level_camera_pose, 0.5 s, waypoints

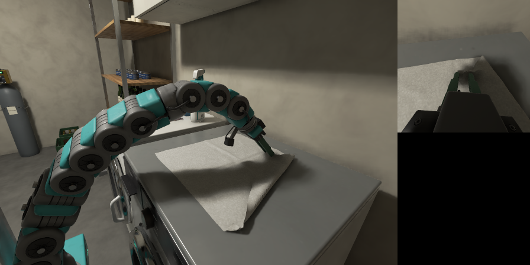R 250 290 572, 64 74 21, 31 0 -95, 22. Camera 1155, 1 37 93, 100 -2 0
R563572393564574521531500405022

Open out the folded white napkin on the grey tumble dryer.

hold
